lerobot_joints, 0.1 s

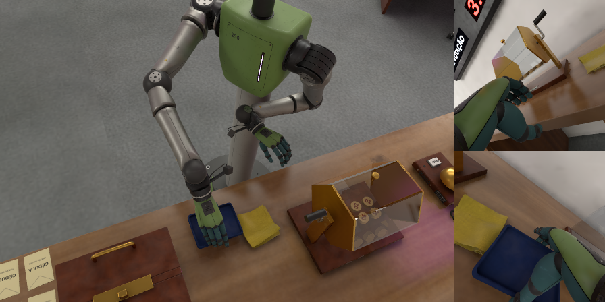R joints 77 -6 -96 57 82 -39 8, 573 228 52, -6 8 -99, 53 85 4, 96, tips 16 -22 118, 22 126 113, 3 110 123, -13 110 120, -28 104 102. L joints -32 0 -35 128 -97 -108 82, 223 257 45, 12 63 -76, -16 -75 -64, 54, tips 15 -12 124, 21 -81 125, 4 -81 125, -13 -82 122, -28 -84 110. Camera 928 447 1094, -49 -29 -82, -59 81 6
{"right_j1.pos": 76.6, "right_j2.pos": -6.1, "right_j3.pos": -96.3, "right_j4.pos": 56.8, "right_j5.pos": 81.8, "right_j6.pos": -39.4, "right_j7.pos": 7.8, "right_grip.pos": 100, "right_thumb_x.pos": 15.8, "right_thumb_y.pos": -22.0, "right_thumb_z.pos": 118.3, "right_index_x.pos": 22.0, "right_index_y.pos": 126.2, "right_index_z.pos": 113.5, "right_middle_x.pos": 3.4, "right_middle_y.pos": 110.2, "right_middle_z.pos": 122.7, "right_ring_x.pos": -13.2, "right_ring_y.pos": 110.0, "right_ring_z.pos": 119.5, "right_little_x.pos": -28.1, "right_little_y.pos": 104.0, "right_little_z.pos": 102.5, "left_j1.pos": -31.8, "left_j2.pos": 0.5, "left_j3.pos": -35.1, "left_j4.pos": 128.3, "left_j5.pos": -97.4, "left_j6.pos": -107.9, "left_j7.pos": 81.9, "left_grip.pos": 57, "left_thumb_x.pos": 14.9, "left_thumb_y.pos": -11.9, "left_thumb_z.pos": 124.4, "left_index_x.pos": 21.0, "left_index_y.pos": -81.1, "left_index_z.pos": 125.2, "left_middle_x.pos": 4.0, "left_middle_y.pos": -81.3, "left_middle_z.pos": 125.1, "left_ring_x.pos": -12.6, "left_ring_y.pos": -81.6, "left_ring_z.pos": 121.6, "left_little_x.pos": -27.5, "left_little_y.pos": -83.6, "left_little_z.pos": 109.5}

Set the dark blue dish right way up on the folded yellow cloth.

{"right_j1.pos": 74.5, "right_j2.pos": -7.6, "right_j3.pos": -93.2, "right_j4.pos": 58.2, "right_j5.pos": 76.5, "right_j6.pos": -41.0, "right_j7.pos": 9.6, "right_grip.pos": 100, "right_thumb_x.pos": 14.9, "right_thumb_y.pos": -17.0, "right_thumb_z.pos": 120.2, "right_index_x.pos": 21.9, "right_index_y.pos": 126.4, "right_index_z.pos": 113.4, "right_middle_x.pos": 3.7, "right_middle_y.pos": 106.4, "right_middle_z.pos": 123.5, "right_ring_x.pos": -12.8, "right_ring_y.pos": 106.1, "right_ring_z.pos": 120.4, "right_little_x.pos": -28.0, "right_little_y.pos": 104.0, "right_little_z.pos": 102.2, "left_j1.pos": -31.8, "left_j2.pos": 0.5, "left_j3.pos": -35.1, "left_j4.pos": 128.3, "left_j5.pos": -97.4, "left_j6.pos": -107.9, "left_j7.pos": 81.9, "left_grip.pos": 57, "left_thumb_x.pos": 14.9, "left_thumb_y.pos": -12.0, "left_thumb_z.pos": 124.4, "left_index_x.pos": 21.0, "left_index_y.pos": -81.1, "left_index_z.pos": 125.1, "left_middle_x.pos": 4.0, "left_middle_y.pos": -82.0, "left_middle_z.pos": 125.1, "left_ring_x.pos": -12.6, "left_ring_y.pos": -81.8, "left_ring_z.pos": 121.6, "left_little_x.pos": -27.5, "left_little_y.pos": -83.6, "left_little_z.pos": 109.5}
